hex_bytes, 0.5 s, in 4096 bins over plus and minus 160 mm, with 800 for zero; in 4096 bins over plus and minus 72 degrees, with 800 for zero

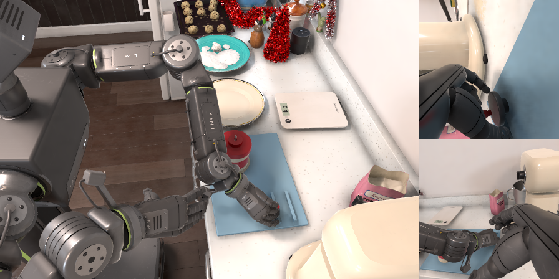R -61 500 295, 6 65 76, 100 -4 -4, 81, tips 13 -10 103, 18 89 104, 3 90 105, -11 90 102, -24 88 86. L 156 752 392, 64 71 29, -41 0 91, 38, tips 13 -5 104, 13 -74 105, 6 -37 62, -8 -34 55, -18 -33 50. Base. Camera 784, 0 77 64, 100 0 0

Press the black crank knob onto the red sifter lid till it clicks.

8008008008008008000008008008008008008008008008008008008008008008007FD80681580180A7FEA667FF7AF8007FF85C800800800800800800800800800800800800800
